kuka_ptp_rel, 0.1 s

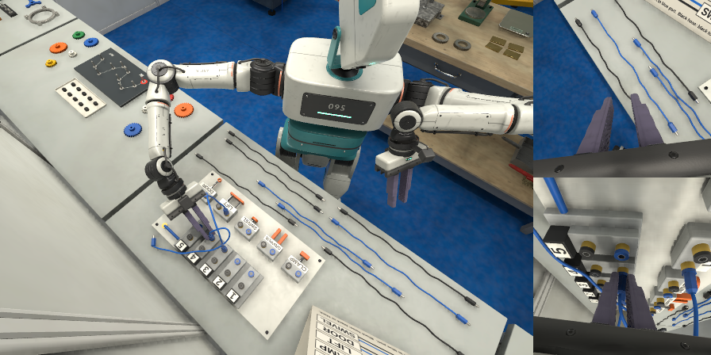R joints 104 80 -119 98 -53 42 124, 508 -327 918, 41 56 -72, -81 59 0, 13. L joints 132 45 -102 141 -80 96 -54, 342 220 1057, 39 28 -88, 57 -82 0, 28. Torso joints 352. Base. Camera 737 -93 1767, -48 -9 -87, -19 98 0

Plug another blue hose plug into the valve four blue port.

R: GRIP(0.0)
